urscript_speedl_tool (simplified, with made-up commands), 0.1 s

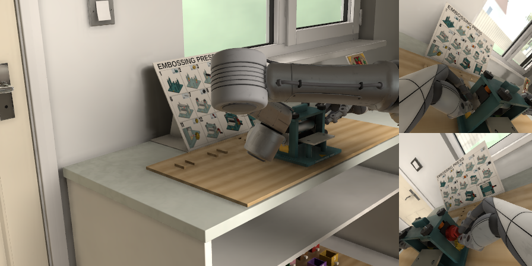R 370 433 1531, -68 41 -61, -67 0 74, 2, tips 17 40 135, 25 57 134, 7 60 135, -11 44 71. L 208 448 1392, 68 37 64, 68 0 -73, 4, tips 17 -40 134, 25 -60 136, 7 -61 135, -11 -43 71. Base. Camera 1281, -1 29 96, 100 3 0

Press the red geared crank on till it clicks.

right: speedl(in_tool([-0.004, -0.005, -0.001, 0.00, 0.00, 0.00]), a=5)
right: rq_move(242)
right: set_thumb([0.000, 0.000, 0.000])
right: set_index([0.000, 0.000, 0.000])
right: set_middle([0.000, 0.000, 0.000])
right: set_ring([0.000, 0.000, 0.000])
left: speedl(in_tool([0.000, 0.000, 0.000, 0.00, 0.00, 0.00]), a=5)
left: rq_move(236)
left: set_thumb([0.000, 0.000, 0.000])
left: set_index([0.000, 0.000, 0.000])
left: set_middle([0.000, 0.000, 0.000])
left: set_ring([0.000, 0.000, 0.000])
set_base([0.000, 0.000, 0.00])
